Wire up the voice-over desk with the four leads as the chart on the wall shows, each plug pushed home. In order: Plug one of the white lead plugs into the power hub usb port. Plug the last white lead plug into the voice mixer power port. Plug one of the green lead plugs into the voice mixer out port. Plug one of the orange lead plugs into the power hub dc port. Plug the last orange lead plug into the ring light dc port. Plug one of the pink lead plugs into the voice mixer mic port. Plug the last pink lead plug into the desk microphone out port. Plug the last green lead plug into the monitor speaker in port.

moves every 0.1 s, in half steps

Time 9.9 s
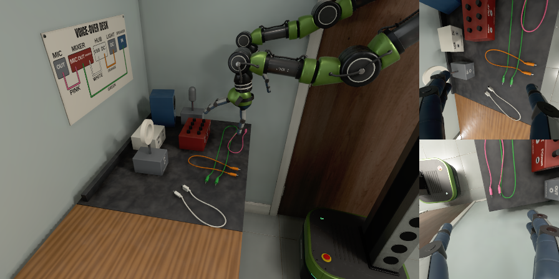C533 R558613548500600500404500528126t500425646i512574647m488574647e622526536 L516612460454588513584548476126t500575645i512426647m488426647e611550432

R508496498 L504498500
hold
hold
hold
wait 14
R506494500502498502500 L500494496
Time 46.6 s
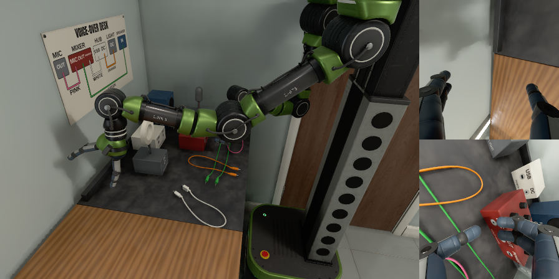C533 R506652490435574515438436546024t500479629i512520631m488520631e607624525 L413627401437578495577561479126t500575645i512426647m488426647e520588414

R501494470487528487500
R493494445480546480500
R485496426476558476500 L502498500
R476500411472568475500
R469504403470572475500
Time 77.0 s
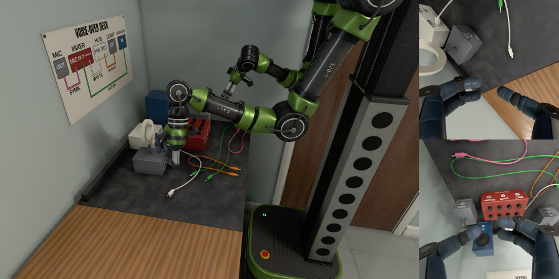C533 R521614525457590508482500402024t500479630i512520630m488520631e618594529 L465625417459589522546541421024t500521629i512480631m488480630e563589419

hold
hold
L498542502503486484500
L496588502507472467500
L498622504506460452500
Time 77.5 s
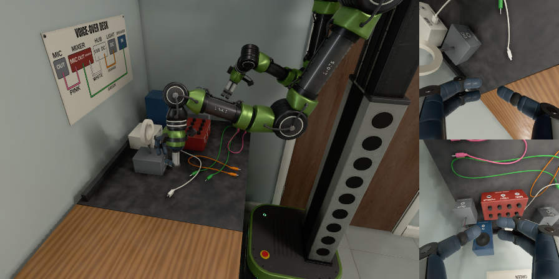C533 R521614525457590508482500402024t500479630i512520630m488520631e618594529 L464630418464591521552539424024t500521629i512480631m488480630e560588419

L502632502507456448500
L510630503505454450500
L518620502504456454500
L518586502503466468500
hold
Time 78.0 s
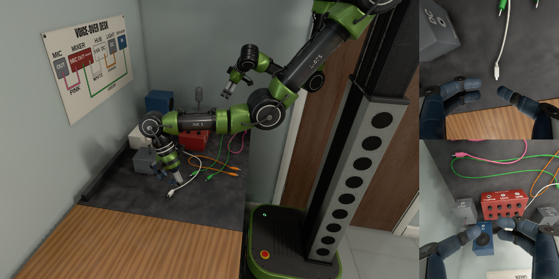C533 R520614525457590508482500402024t500479630i512520630m488520631e618594529 L466655418488598518581520445024t500521629i512480631m488480630e543579418

hold
hold
hold
hold
L502520502500496500500
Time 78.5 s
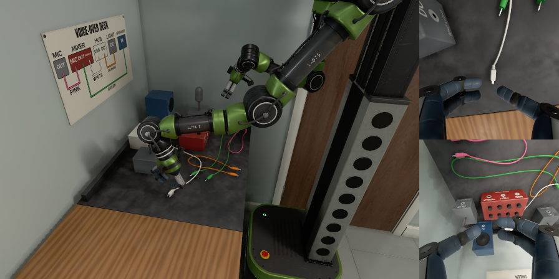C533 R521614525457590508482500402024t500479630i512520630m488520631e618594529 L467657418490598517583517448024t500521629i512480631m488480630e541578418

L504540504500494500500t500498499i500502499m500501499
L505556507500492500500t500497500i500503500m500503500
L503556506500492500500t500498500i500501500m500501500
L504548504t500497498i500503499m500503499
L502540502t500499500i500501500m500500501
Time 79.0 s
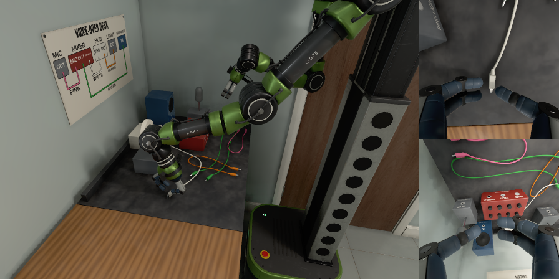C533 R521614525457590508482500402024t500479630i512520630m488520631e618594529 L467666419490598517586517452019t500518629i512482630m488482630e537575418

L502534500t500498499i500502499m500502499
L502528500t500501501i500500501m500500501
L502520500t500498500i500502500m500502500
Lt500501502i500500501m500500501
Lt500501501
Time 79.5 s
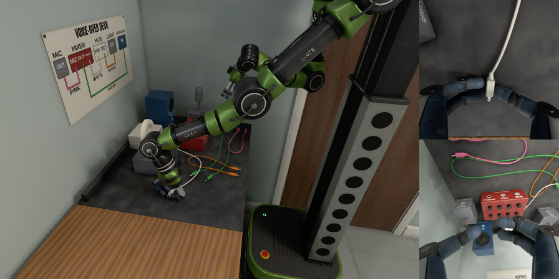C533 R521614525457590508482500402024t500479630i512520630m488520631e618593529 L466672419490598517586517452015t500516628i512484630m488483630e532571418

Lt500498501i500504500m500504500
Lt500497501i500505500m500505500
Lt500497501i500505500m500505500
Lt500497501i500505500m500505500
Lt500502501i500499500m500505500
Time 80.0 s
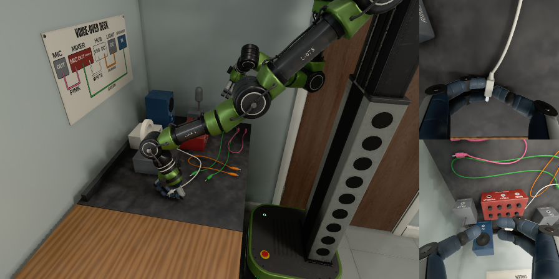C533 R521614525457590508482500402024t500479630i512520630m488520631e618594529 L467672419490598517586517452008t500513628i512488631m488488631e532571418

Lt500501500i500501499m500501499
L504500500t500498499i500503498m500502498
Lt500495498i500505497m500503497
hold
hold
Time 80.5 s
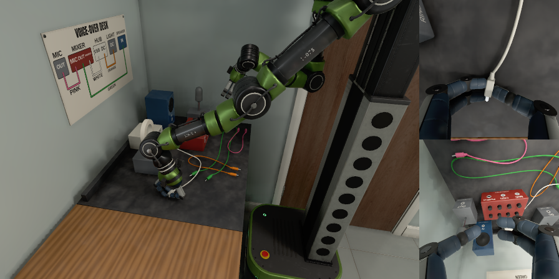C533 R521614525457590508482500402024t500479630i512520630m488520631e618594529 L467672419490598517586517452006t500512628i512489630m488489630e532571418

Li500504498m500504498
hold
L502490500
L502480500
L502466500
L504456500t500498499i500503499m500503499
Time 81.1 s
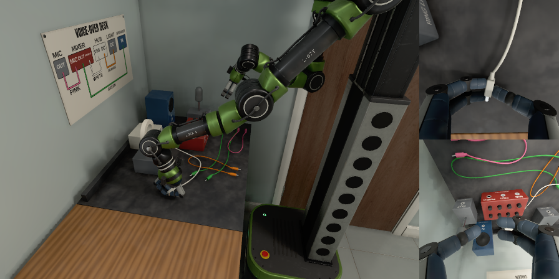C533 R521614525457590508482500402024t500479630i512520630m488520631e618594529 L467669419490598517586517452006t500512628i512489630m488489630e534573418

L504450500
L504450500
L502462500
hold
hold
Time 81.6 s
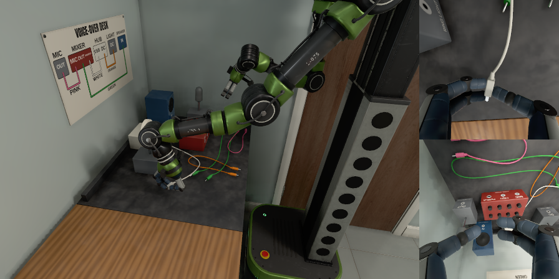C533 R521614525457590508482500402024t500479630i512520630m488520631e618594529 L467662419490598517586517452006t500512628i512489631m488489631e539576418

hold
hold
R493510491486510505500 L511498515508486501500
R484522480469522507500 L523498532518470502500
R475536464449536509500 L537496554528452503500
R468546451437546510500 L546494568536440501500
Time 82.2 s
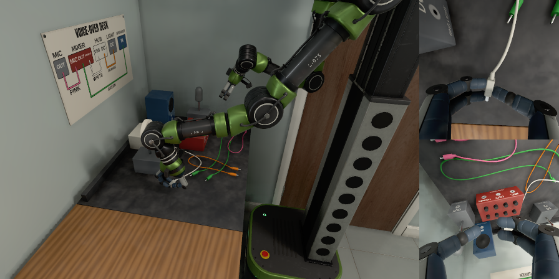C533 R519616523456590503476491403024t500479630i512520630m488520631e617594529 L468662421488597521590520460006t500512628i512489631m488489631e543579418

R467550443429554508500 L551488579540432498500t500497498m500503498
R469552439425558503500 L555484583545428494500t500496498i500504498m500504498
R474550437426562499500 L557480584547426488500
R476544438426564495500 L559476582548426482500
R477538440428566491500 L557472580550426476500t500496498
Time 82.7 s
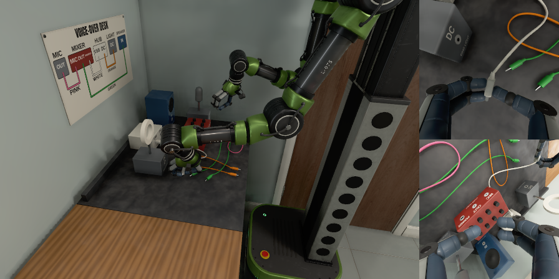C533 R512627510447582478443447437024t500479630i512520630m488520631e613594527 L479659438476589539597519515006t500512628i512489630m488489630e559587417

R477532444429566485500 L557470580551428471500
R479526448432568480500 L557466580551430465500
R476518452432568476500 L559464580552434461500
R478512458434568472500 L559460578552438459500
R477506462437568468500 L557458578554440459500
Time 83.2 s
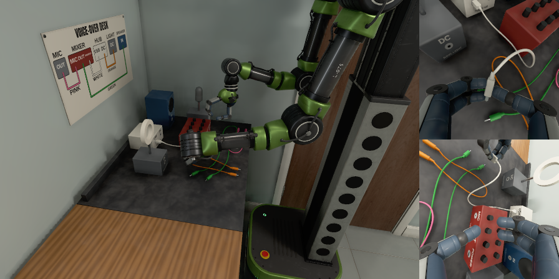C533 R507632500444576467421439497024t500479630i512520630m488520631e609594527 L490653454474580554580486559006t500512628i512489630m488489630e575592418

R477500466439568462500 L555456575554442459500
R475494468440568458500 L552456573554444461500
R476490472440566454500 L544460564549448464500
R476486472440564452500 L535466551543454472500
R478484472440560448500 L525476532530468481500
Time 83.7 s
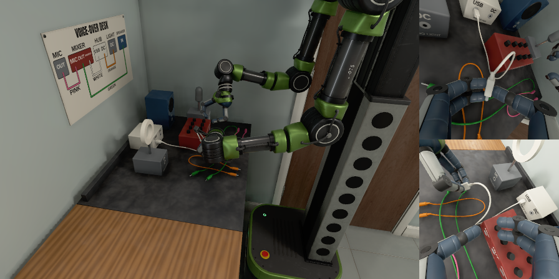C533 R502631493447576461420472553024t500479630i512520630m488520631e603593527 L499645467470567568546447571006t500512628i512489630m488489630e591594419

R479484468439558444500 L514486517
R483484464439556440500 Lt500497499
R486488457439554438500 Li500503499m500503499
R493496447442552434500
R503506440444548433500 Lm500503498
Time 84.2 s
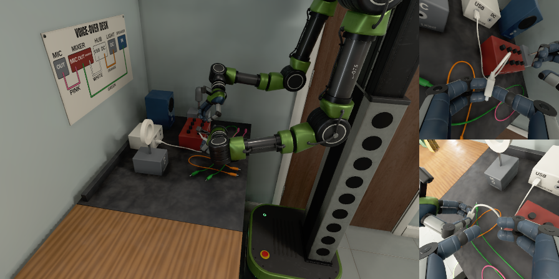C533 R498629486460576448447527580024t500479630i512520630m488520631e597592528 L500643469468563571538440571006t500512628i512489631m488489631e595594419

R514520437450544437500
R519528442459536446500
R518526457473524463500
hold
R505506490495506491500
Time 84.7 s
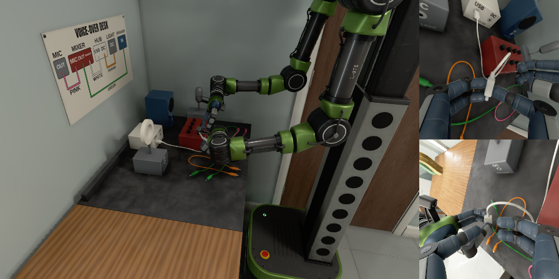C533 R500633475472572437479560577024t500479630i512520630m488520631e598592527 L501643469468563571538440571006t500512628i512489631m488489631e595594419

hold
hold
hold
hold
R499510490498504500500
R498522480496506498500
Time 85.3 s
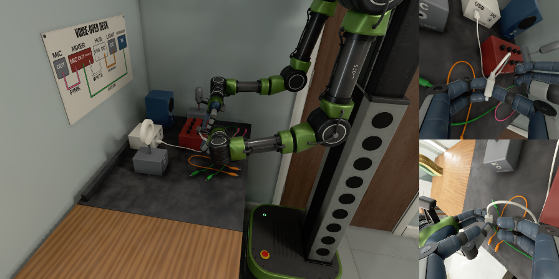C533 R500633475472572436481561577024t500479630i512520630m488520631e598592527 L500643469468563571538440571006t500512628i512489631m488489631e595594419

R494528473496506498500
R494526475
R494524477498502500500
R494522479
R494520479
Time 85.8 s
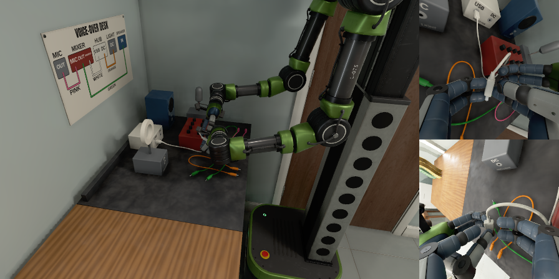C533 R499639470471571436484563576024t500479630i512520630m488520631e596592526 L500643469468563571538440571006t500512628i512489631m488489631e595594419

R494518481
R495514488
hold
hold
Rt500504500i500496500m500495500
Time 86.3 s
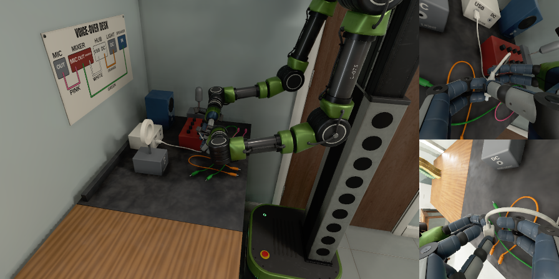C533 R498641468471571436484563576024t500479630i512520630m488520631e594592526 L500643469468563571538440571006t500512628i512489631m488489631e595594419

Rt500505500i500495500
Rt500505500m500495500
Rt500505500i500495500m500494500
Rt500503500i500495500
Rt500500499i500495500m500500499
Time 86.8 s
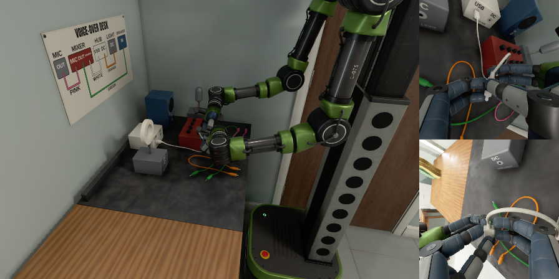C533 R498641468471571436484563576013t500484630i512514630m488515632e594592526 L501643469468563571538440571006t500512628i512489631m488489630e595594419

Rt500499499i500495500
Ri500495500
Ri500495500
Ri500500499
Rt500504498i500499499m500497499
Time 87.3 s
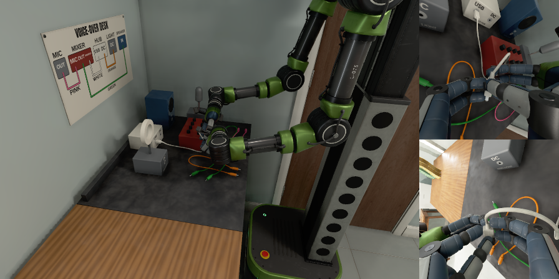C533 R497641468471571436484563576012t500483630i512509631m488515631e594592526 L501643469468563571538440571006t500512628i512489631m488489630e595594419

Rt500506497i500498498m500496498
Rt500507497i500496498m500495498
Rt500503499i500497499m500497499 Lt500498499m500502499
Rt500503499 Lt500499500i500501500m500501500
R502498500 Lt500501500i500499500m500499500
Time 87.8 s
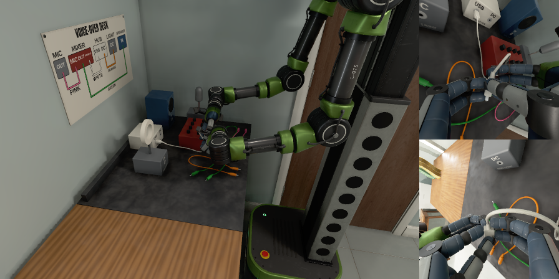C533 R497641468471571436484563576010t500484629i512510631m488515630e594592526 L501643469468563571538440571007t500512628i512489631m488489631e595594419

Rt500504498 Lt500502500i500498500m500498500
Lt500504500i500496500m500496500
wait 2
Li500498500m500498500
Lt500501501
L504496496i500499499
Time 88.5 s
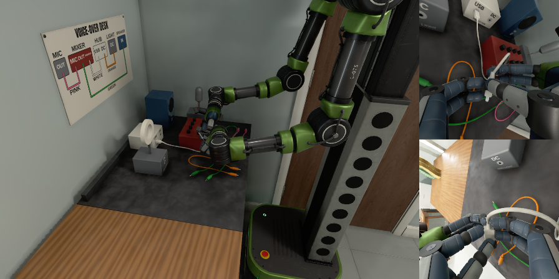C533 R497641467471571436484563576010t500485629i512510631m488515631e594592526 L500643469468563571538440570016t500517629i512484631m488484631e595594419

L507490491
L512482483
L516474473
L522462460
L526456452
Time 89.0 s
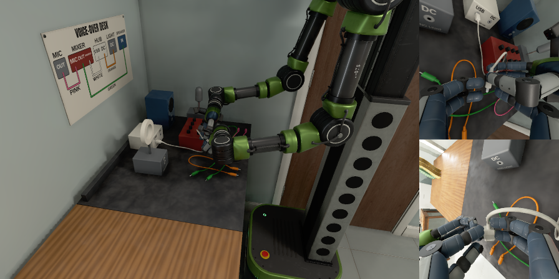C533 R497641468471571436484563576010t500485629i512510631m488515631e594592526 L503639465468563571538440571016t500517629i512484630m488484631e597594419

L522462462
L514478477
hold
hold
hold
hold
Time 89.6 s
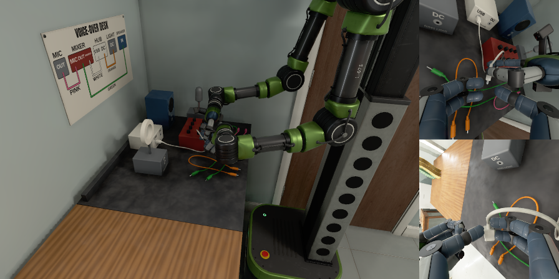C533 R497641468471571436484563576010t500485629i512510631m488515631e594592526 L505635461468563571538440571016t500517629i512484630m488484631e600593420

hold
R494492524507498513500 L502498500
R486486547516496526500
R483482573526490541500
R486482585537484552500 L499498506498500500500
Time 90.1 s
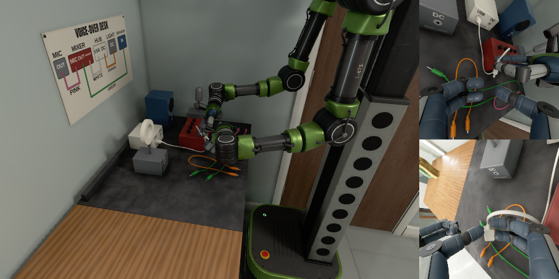C533 R495640475463572441474553581010t500485629i512510631m488515631e595592526 L505635461468563571538440570016t500517629i512484630m488484631e600593420

R500490584545474554500 L483504529493504493500t500497499i500502499m500502499
R513496576549466555500 L465508557487510485500t500497500i500503500m500503500
R529508561552458551500t500504498i500496498m500496498 L443510593482512476500t500498499i500501499m500501499
R540516548554452547500t500505498m500495498 L429510622478512472500t500498501i500502501m500503501
R549524533554448541500t500506497i500495497 L425506644478508472500t500499500i500501500m500501500
